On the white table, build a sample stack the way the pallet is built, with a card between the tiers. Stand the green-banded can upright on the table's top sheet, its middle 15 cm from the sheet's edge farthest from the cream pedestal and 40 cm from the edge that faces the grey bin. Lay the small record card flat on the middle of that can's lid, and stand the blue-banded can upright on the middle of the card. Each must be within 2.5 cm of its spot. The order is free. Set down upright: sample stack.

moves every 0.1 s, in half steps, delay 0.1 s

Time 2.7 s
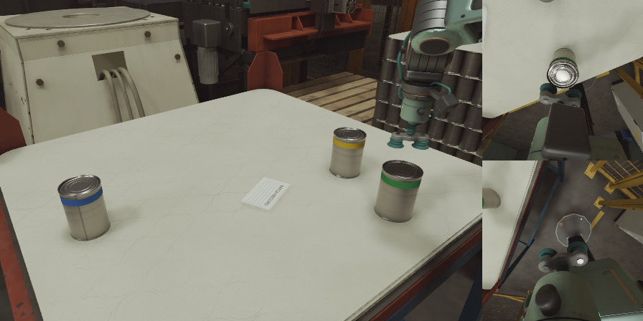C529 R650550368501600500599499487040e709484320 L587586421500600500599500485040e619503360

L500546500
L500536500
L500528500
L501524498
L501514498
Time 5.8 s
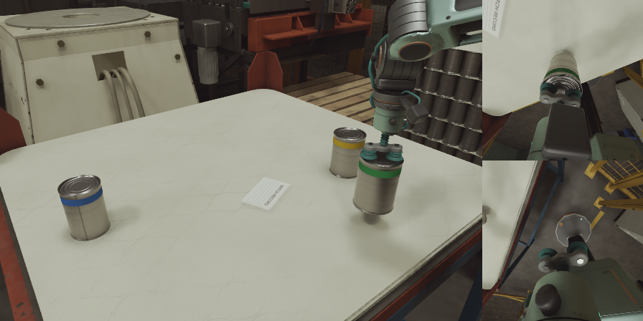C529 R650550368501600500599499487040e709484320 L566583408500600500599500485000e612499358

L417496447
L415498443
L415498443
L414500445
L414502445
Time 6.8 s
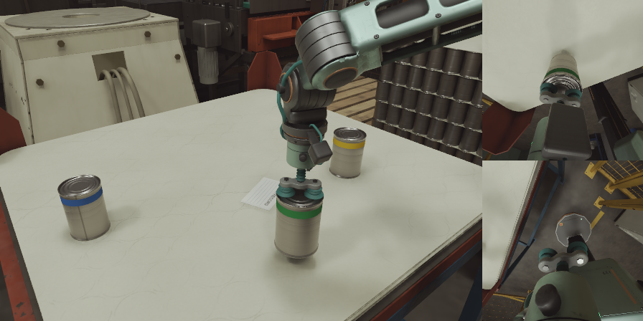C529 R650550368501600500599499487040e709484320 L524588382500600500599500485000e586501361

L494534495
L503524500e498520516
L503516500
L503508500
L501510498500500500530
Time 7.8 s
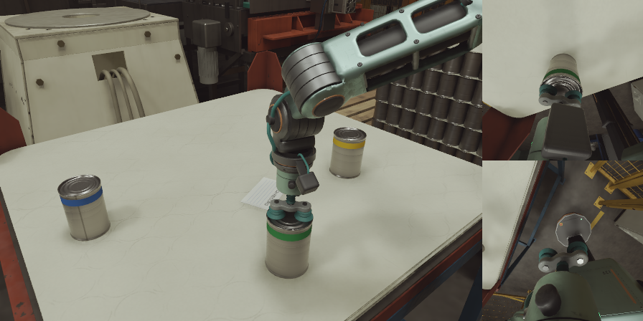C529 R650550368501600500599499487040e709484320 L522597381500600500599500485040e584506364

hold
hold
hold
L500488500
L500474503500498500500
L499466514500486500500
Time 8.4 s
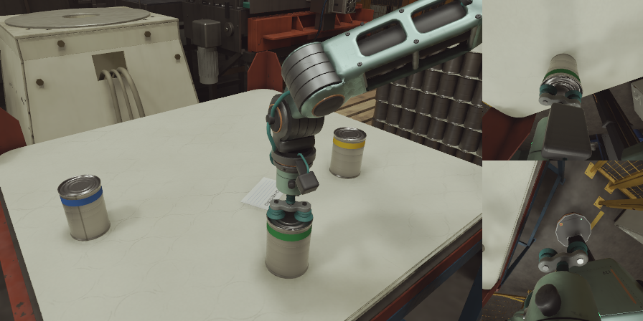C529 R650550368501600500599499487040e709484320 L522595381500600500599500485040e585504363

L497464533500472500500
L495478555500464500500
L492492575500464500500
L488506583500464500500
L489512585500464500500
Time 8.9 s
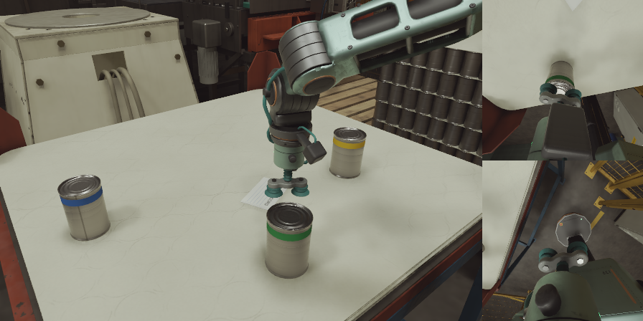C529 R651550368501600500599499487040e709484320 L521590394500600499599500512040e579504361

L490516584500464500500
L490518584502464501500
L491518582502464501500
L493520583502464501500
L492522585502464501500
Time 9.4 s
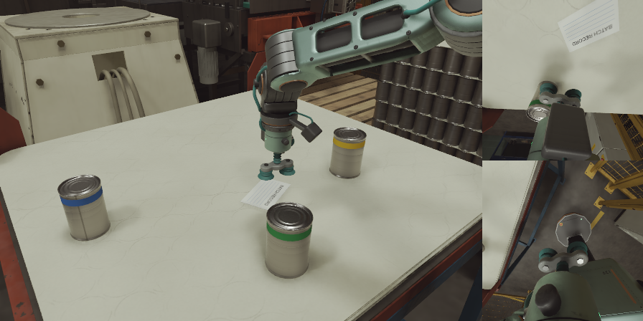C529 R650550368501600500599499487040e709484320 L519594414500600499592500540040e569510364

L491524582502464501500
L492520575502464501500
L492516565502464501500
L494514553502464501500
L495510539502468501500
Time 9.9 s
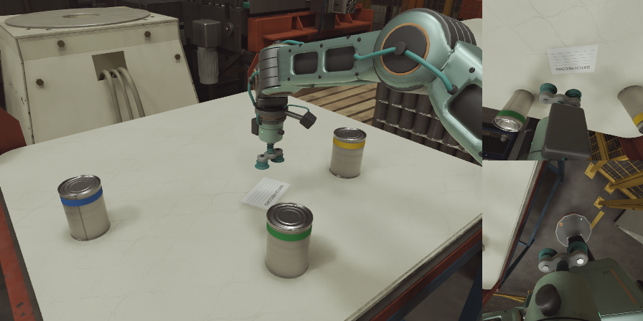C529 R650550368501600500599499487040e709484320 L517599435500600499571501570040e557528369

L498506522503480500500
hold
hold
hold
hold
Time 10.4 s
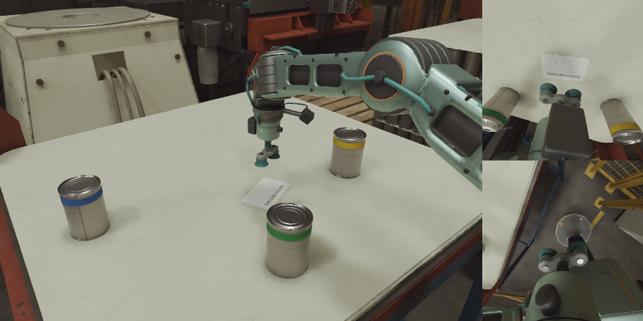C529 R650550368501600500599499487040e709484320 L516600439500600500562500579040e555531370

hold
L502500501
hold
L502500501
hold
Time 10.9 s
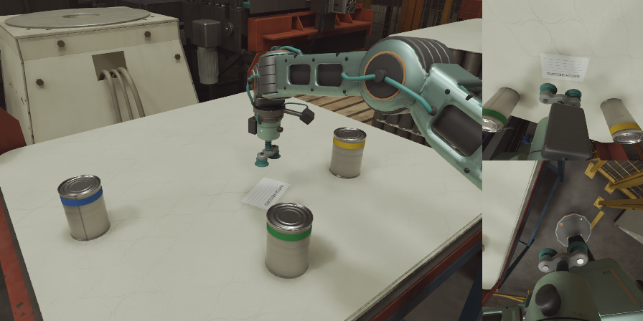C529 R650550368501600500599499487040e709484320 L517600439500600500562500578040e556531370

hold
L499518502
L499536504
L499556504
L499564504
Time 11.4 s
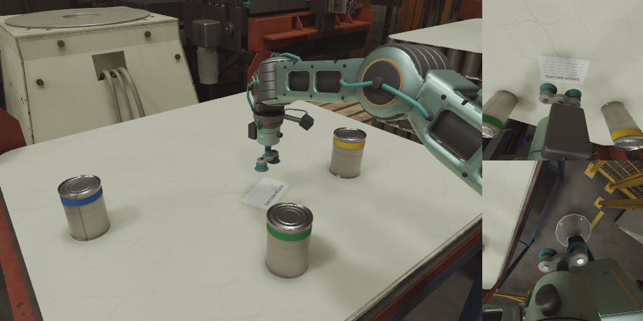C529 R650550368501600500599499487040e709484320 L517607440500600500562500578040e555536371

L499566502
L500562500500500500460
L500550500
L500538500
L502530501
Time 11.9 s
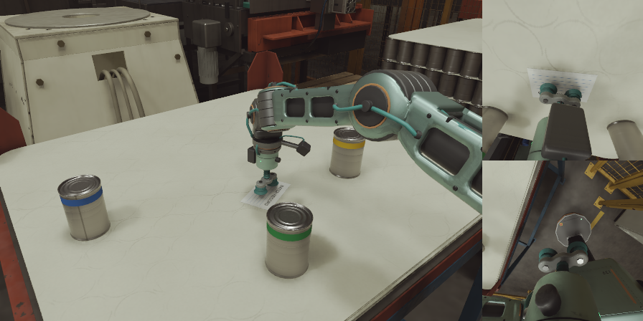C529 R650550368501600500599499487040e709484320 L516621441500600500562500578000e554544374

L503526500
L500514500
hold
hold
hold
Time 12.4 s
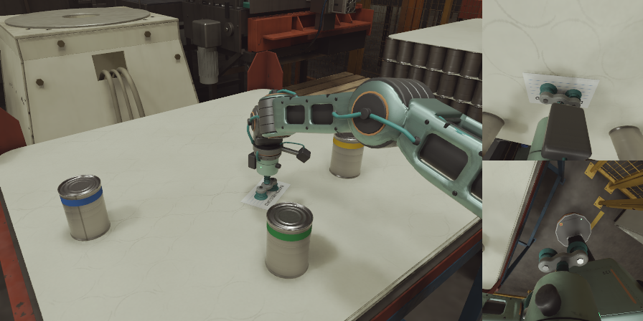C529 R651550368501600500599499487040e709484320 L517624441500600500562500578000e554546374

L498496499
L498482499
L500462500
L503448500
L502444497
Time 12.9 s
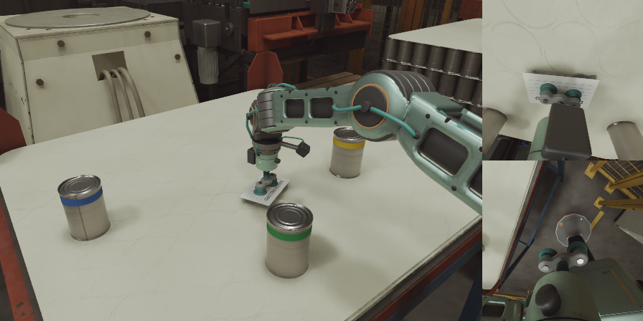C529 R650550369501600500599499487040e709484320 L516617441500600500562500578000e555541373

L502450497
L501470498
L500490500
hold
hold
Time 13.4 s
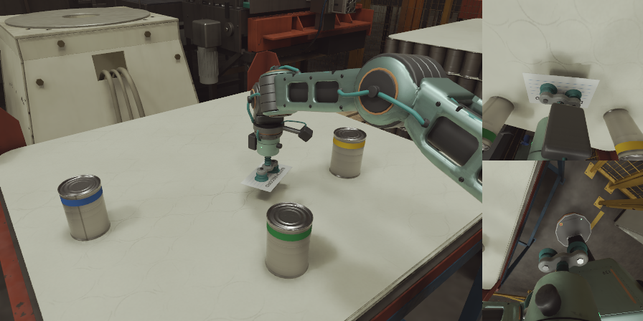C529 R650550368501600500599499487040e709484320 L517610440500600500562500578000e555537372

L501478496
L501452488
L503432477
L506424464
L508420448
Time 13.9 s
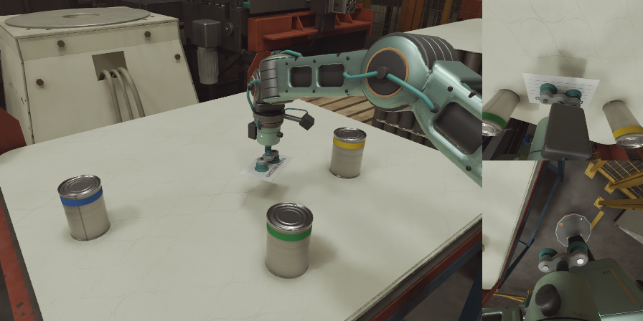C529 R650550368501600500599499487040e709484320 L517600437500600500562500578000e556530370

L509426431e531414464
L510440416
L513452406
L514466399
L515476394
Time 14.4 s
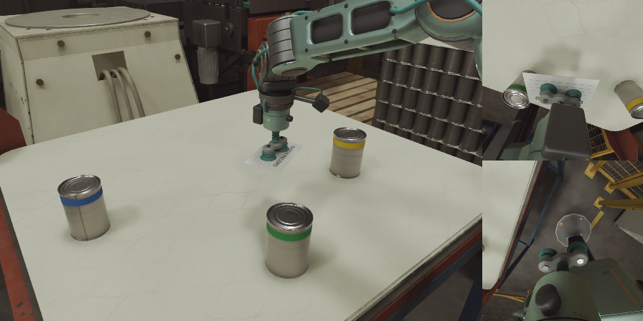C529 R650550368501600500599499487040e709484320 L519584414500600501562500578000e568504357

L513484393
L515490394
L513502396
L513516403498498499500
L510536426
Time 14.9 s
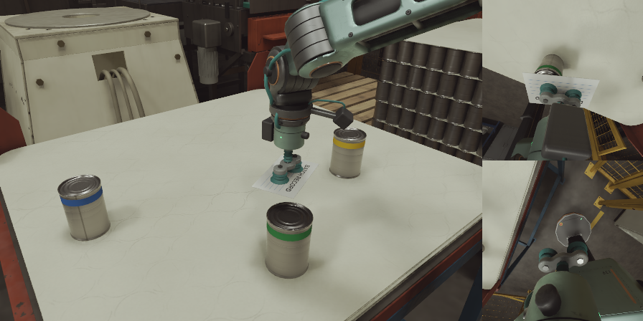C529 R650550368501600500599499487040e709484320 L522583387500600501562500578000e579492348

L505552455
L500554480
L499546494
L500532500
L501522498
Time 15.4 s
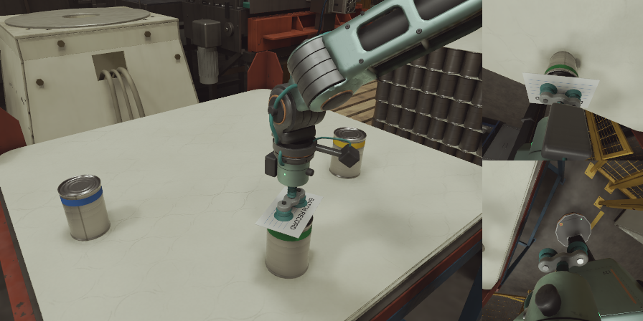C529 R650550369501600500599499487040e709484320 L523595381500600500562500579000e578495352

L501512498
L503508500500502500530
hold
L499508502
hold
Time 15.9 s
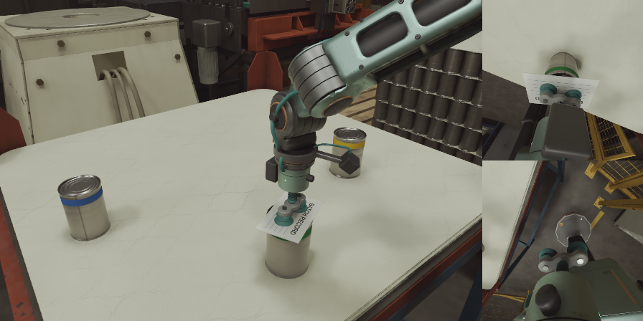C529 R651550368501600500599499487040e709484320 L523596381500600500562500578040e578496353

hold
hold
hold
L501486498
L500472500502500501500
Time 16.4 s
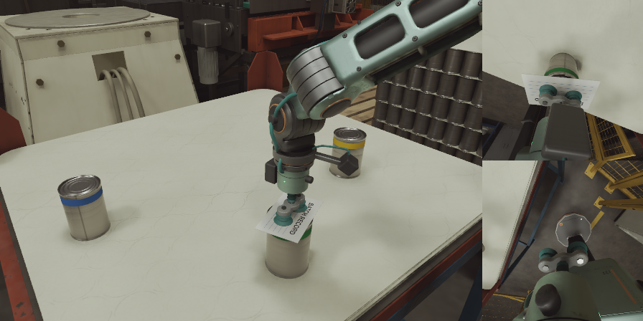C529 R650550368501600500599499487040e709484320 L523595381500600500562500578040e578496353

L496456502501510511500e540488498
L492448501501520524500e563490507
L482446501502524530500e563492507
L469448501502526530500
L453454501499526530500
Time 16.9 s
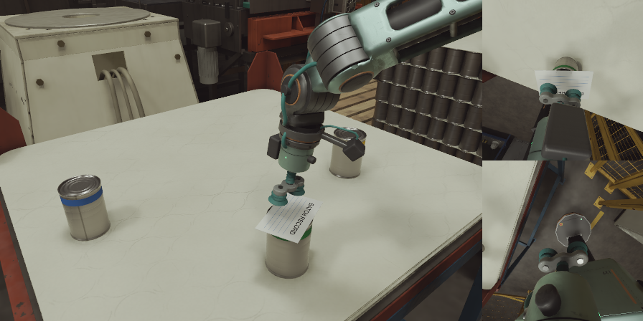C529 R651550368501600500599499487040e709484320 L520584381484599503572510569040e588493353

L442466503499526530500
L436476503502526530500
L436484503502526530500
L438488502502524530500
L439492503501524531500
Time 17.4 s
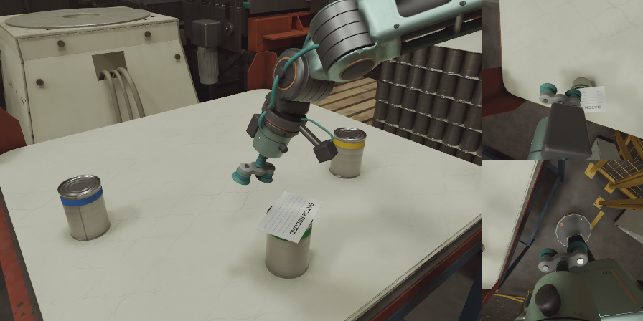C529 R650550368501600500599499487040e709484320 L503577382458590511581531549040e592496357

L435498502501526531500
L433502504502526530500
L432506502502526530500
L433506504502526530500
L436508503502526532500e463532522
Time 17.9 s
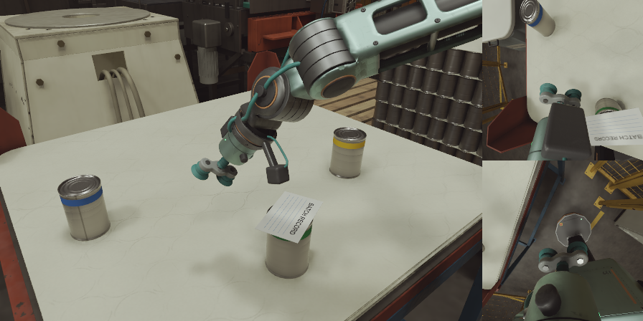C529 R650550368501600500599499487040e709484320 L486577384440577524580552531040e585502361

L436510503504526531500
L438514502502524530500
L435516502502526530500
L435520502502526530500
L436522503502526530500
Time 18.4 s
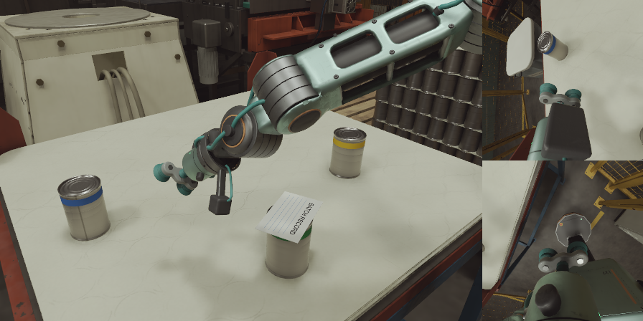C529 R650550368501600500599499487040e709484320 L469581385430558541568572514040e572510364

L439524503504526531500
L442524503504526531500
L442528503502526530500
L441532504502526530500
L442534503502526530500
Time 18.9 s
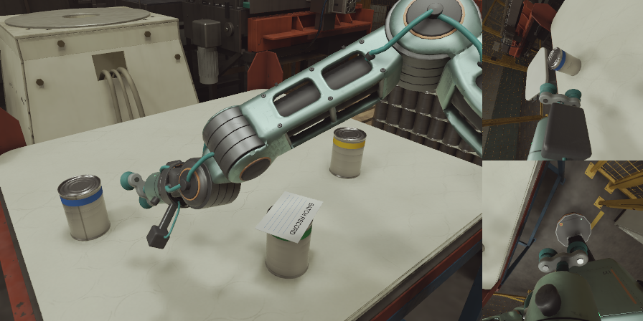C529 R650550368501600500599499487040e709484320 L453587386428538558548588502040e553522364

L443536501502526530500
L445538502502528530500
L448538502502528530500
L450540502502526530500
L453540501503526528500
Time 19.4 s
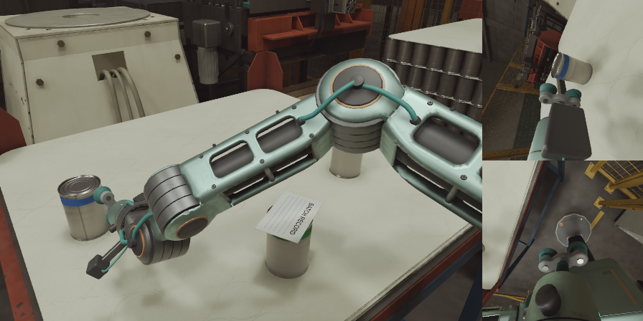C529 R650550368501600500599499487040e709484320 L439597387436519575523597494040e535543358

L462536500503526528500
L470528499503524528500
L486516499501516518500
L496506499
L503500500502502501500
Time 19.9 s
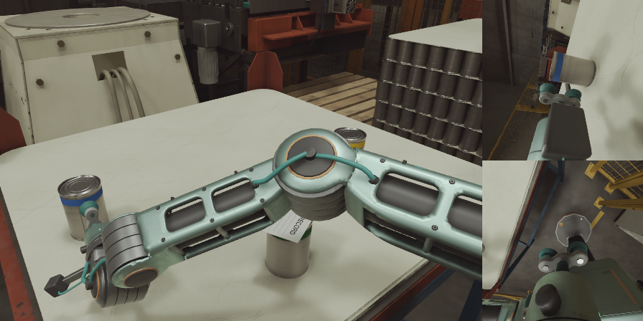C529 R650550368501600500599499487040e709484320 L432603387447508584504600493040e525558350

hold
hold
L488512519
L477520538
L474522546502500501500
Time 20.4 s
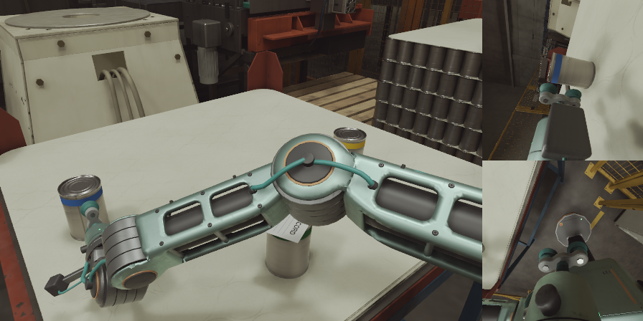C529 R650550368501600500599499487040e709484320 L430605391447506585503600494040e524560348

L474518543502500501460
L477514535
L483508525
L488508519
L492508514
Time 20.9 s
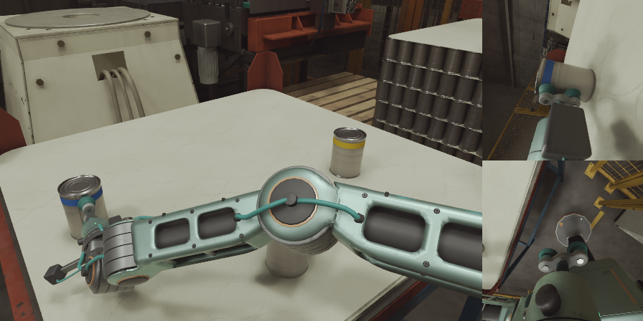C529 R650550368501600500599499487040e709484320 L425608399447505585503600495000e520568343

L495506509
hold
hold
hold
L502498501
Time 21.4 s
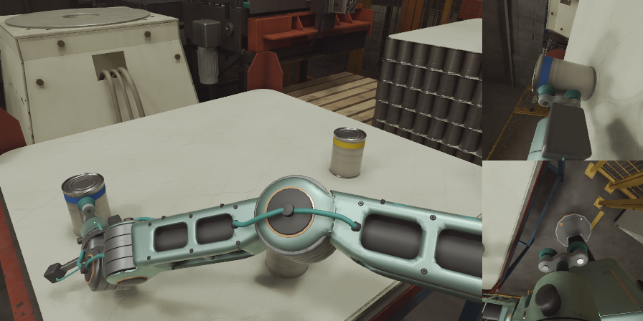C529 R650550368501600500599499487040e709484320 L424609400447506585503600495000e520569342

hold
L500500500500500500540
L502500497
L503500492501498498500
L507498488506492489500
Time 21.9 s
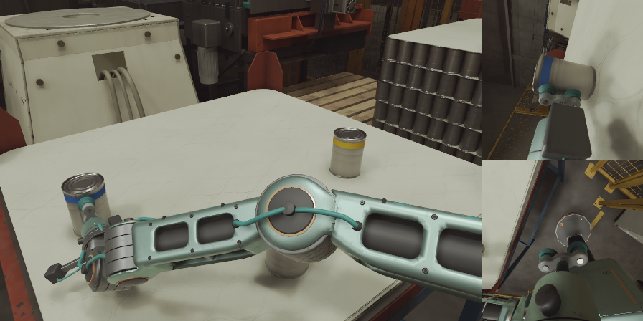C529 R650550368501600500599499487040e709484320 L425609400447506584503600495040e520568342

L510496485510486480500
L512490484514482473500
L512484484514482470500
L511480486514480470500
L507476491514480473500
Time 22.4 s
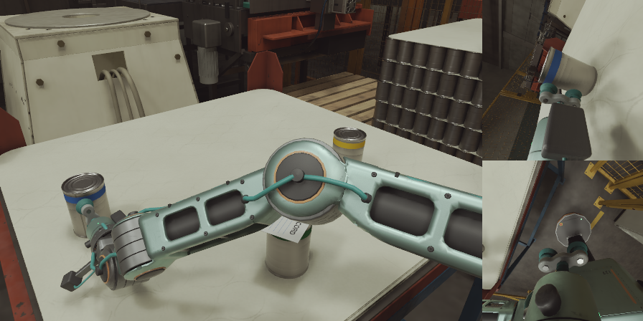C529 R650550368501600500599499487040e709484320 L427607396438510578523597507040e522558346

L504474495514480473500
L502474497512482471500
L500474497512482471500
L501474498514480470500
L500474500515480471500
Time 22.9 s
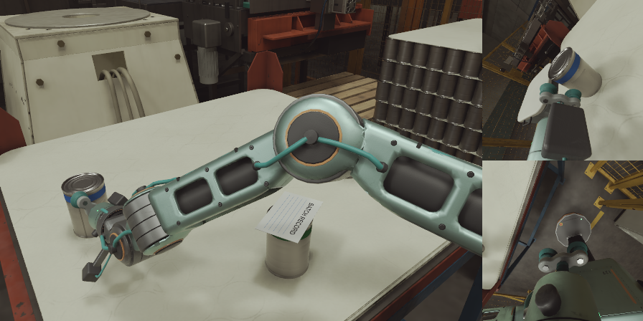C529 R650550368501600500599499487040e709484320 L428600395429518568544586524040e525543346

L502474501514482473500
L500472503512482471500
L500472503512480471500e505460481
L499474504514480470500e503466480
L498474506515480471500
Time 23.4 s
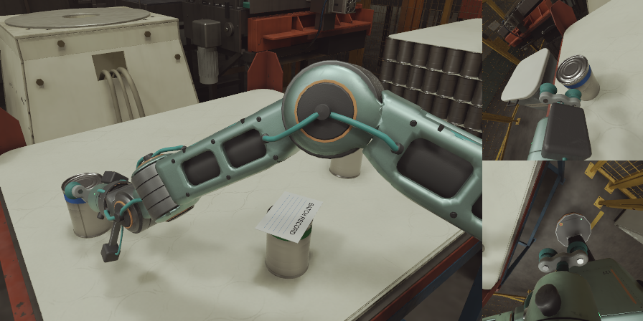C529 R650550368501600500599499487040e709484320 L428592395424531557560566544040e527531342

L497476510514480473500
L496478515512480471500
L492482519512482471500
L491486521512482471500
L490492523512482471500
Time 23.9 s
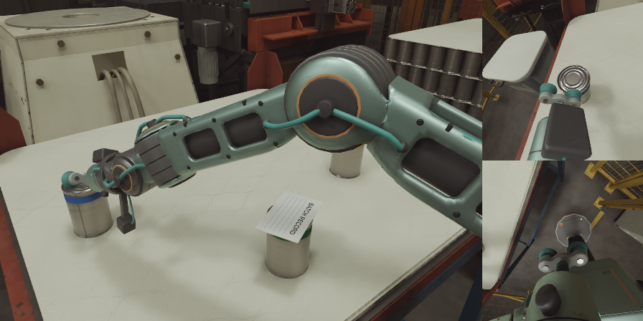C529 R650550368501600500599499487040e709484320 L426587399424543549565546560040e527528340

L491494524514480473500
L491498524515480471500
L491500524512482471500
L491500524512482471500
L492502519514480473500
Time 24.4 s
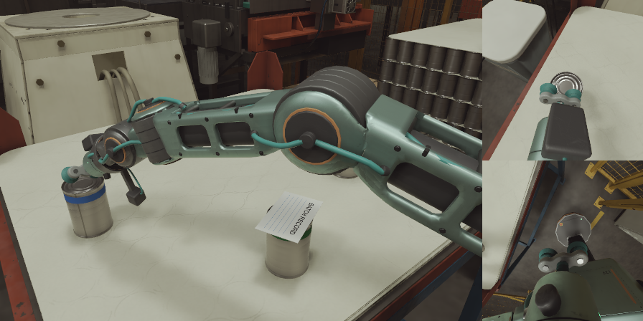C529 R650550368501600500599499487040e709484320 L424587405430557543563521575040e525535341

L495502516514480473500
L496500512514482473500
L498498506509488482500
hold
hold
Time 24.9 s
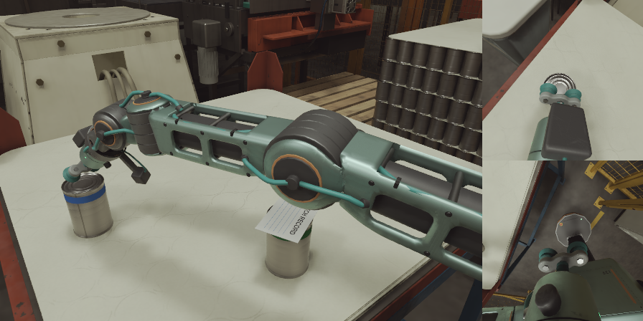C529 R650550368501600500599499487040e709484320 L422587408437567539553500585040e523548344

hold
hold
L499512502
L496526502502500501500
L497532500
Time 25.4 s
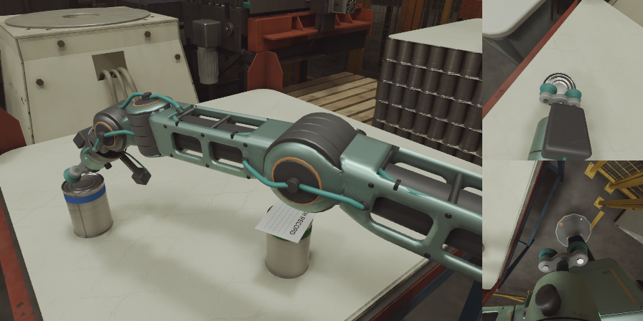C529 R650550368501600500599499487040e709484320 L422590408436566539553500585040e523551345

L497528500502500501500
L496520502502500504500
L496516502503500505500
L501514498500502500500
L508514496493502492500
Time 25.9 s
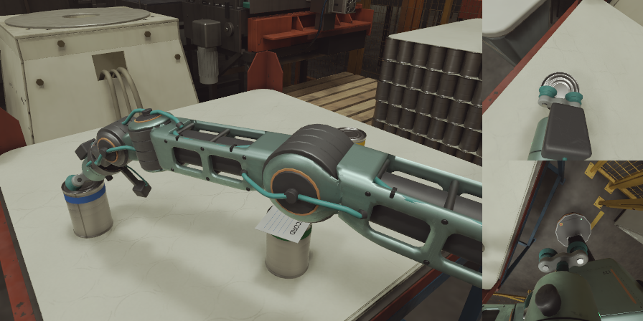C529 R651550368501600500599499487040e709484320 L422594409435564541553500585040e522553344

L512512491490500487500
L513514490491498485500
L511512493495500491500
hold
L498512499498500499500
